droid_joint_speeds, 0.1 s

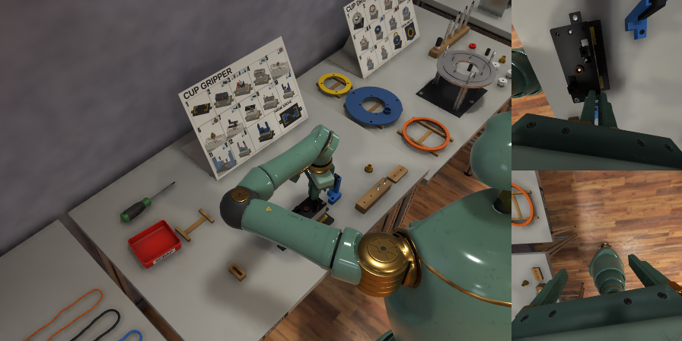R joints 141 84 -111 131 -119 130 -129, 330 -360 233, -1 0 -100, -77 -64 0, 110. L joints 95 52 -91 116 -127 106 127, 439 227 99, 0 1 -100, 99 11 0, 7. Torso joints 305. Base. Camera -324 598 1184, 62 -17 -76, -26 -97 0

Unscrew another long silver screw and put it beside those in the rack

[0.00, 0.00, 0.00, 0.00, 0.00, 0.00, 0.00, 0.00, -0.01, 0.01, 0.01, 0.02, -0.02, 0.00, 0.06, 1.00, 0.000, 0.000, 0.000, 0.00]
